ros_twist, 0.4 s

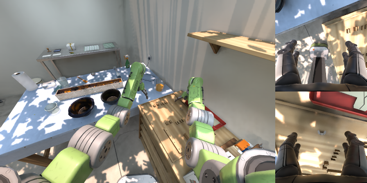R 617 -451 75, 0 0 -100, -83 -56 0, 126, tips 19 -73 147, 18 73 147, -18 73 147, -18 -73 147. L 636 -38 188, 0 0 -100, 0 -100 0, 126, tips 18 74 147, 18 -74 147, -18 -74 147, -18 74 147. Base. Camera 119 -7 733, 73 -4 -69, -6 -100 0

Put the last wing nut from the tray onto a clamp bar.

right_twist: {linear: {x: 0.001, y: 0.000, z: -0.030}, angular: {x: 0.00, y: 0.00, z: 0.00}}
right_gripper: {position: 0.105}
right_thumb: {thumb_x: 0.000, thumb_y: 0.039, thumb_z: -0.001}
right_index: {index_x: 0.000, index_y: -0.036, index_z: 0.000}
right_middle: {middle_x: 0.000, middle_y: -0.036, middle_z: 0.000}
right_ring: {ring_x: 0.000, ring_y: 0.035, ring_z: 0.000}
left_twist: {linear: {x: 0.000, y: 0.000, z: 0.000}, angular: {x: 0.00, y: 0.00, z: 0.00}}
left_gripper: {position: 0.126}
left_thumb: {thumb_x: 0.000, thumb_y: 0.000, thumb_z: 0.000}
left_index: {index_x: 0.000, index_y: 0.000, index_z: 0.000}
left_middle: {middle_x: 0.000, middle_y: 0.000, middle_z: 0.000}
left_ring: {ring_x: 0.000, ring_y: 0.000, ring_z: 0.000}
cmd_vel: {linear: {x: 0.000, y: 0.000}, angular: {z: 0.000}}
